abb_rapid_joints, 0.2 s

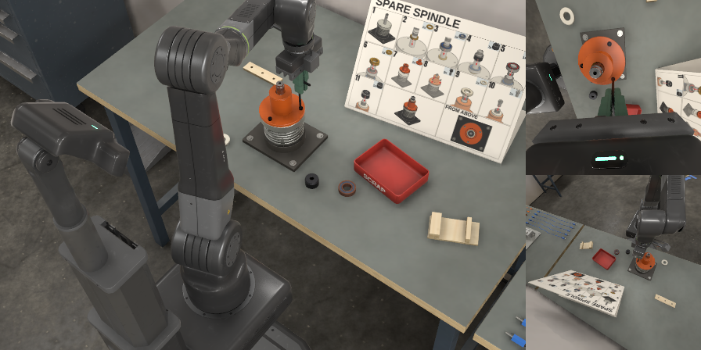R joints -19 19 86 0 75 110, 487 83 198, 0 0 -100, 100 -1 0, 4. Torso joints 421. Base. Camera -405 -671 1349, 43 45 -78, 64 -77 -9
MoveAbsJ [-19.5,19.3,85.7,0.2,74.9,110.2], vmax, fine, tool0;
g_MoveTo 4.4;
Set_torso [421.1];
Set_base [0.0,0.0,0.0];

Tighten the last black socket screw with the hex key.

MoveAbsJ [-19.7,19.2,86.6,0.1,74.1,139.4], vmax, fine, tool0;
g_MoveTo 0.1;
Set_base [-0.1,0.0,0.0];
